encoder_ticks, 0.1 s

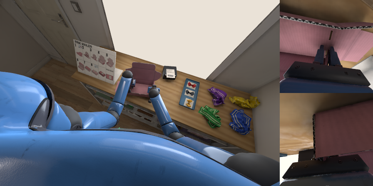R joints -31 9 81 -22 -53 35, 577 11 27, 67 6 -74, -7 100 1, 15. L joints -1 12 86 -1 -86 5, 549 213 20, 20 1 -98, -8 100 0, 20. Torso joints 757. Camera 87 16 824, 46 11 -88, 24 -97 0
1692,2151,2968,1801,1445,2443,15,2039,2181,3022,2037,1067,2108,20,757

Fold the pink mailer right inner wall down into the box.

1690,2144,2950,1761,1481,2474,15,2039,2185,3016,2037,1068,2108,20,756
